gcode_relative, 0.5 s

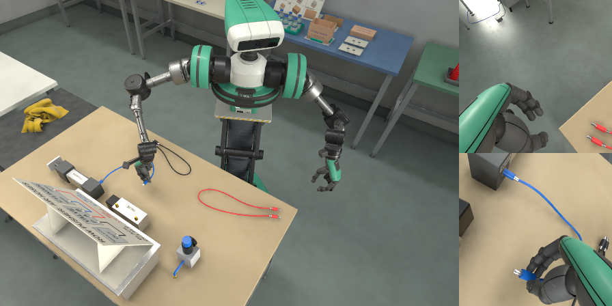R 391 -412 68, 23 26 -94, -57 -74 -35, 8, tips 13 37 125, 23 59 126, 6 60 126, -10 43 56, -22 41 51. L 428 333 206, -2 -43 -90, -63 -70 35, 24, tips 15 -27 125, 24 -66 125, 6 -67 125, -10 -40 66, -21 -39 60. Base. Camera 1181 -8 1184, -67 -3 -74, -9 100 4

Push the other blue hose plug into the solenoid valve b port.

T1 G91 G1 X-1.1 Y-2.7 Z-0.5 A0.0 B0.0 C0.0 S0.0
M100 (base) -0.5 2.5 0.2
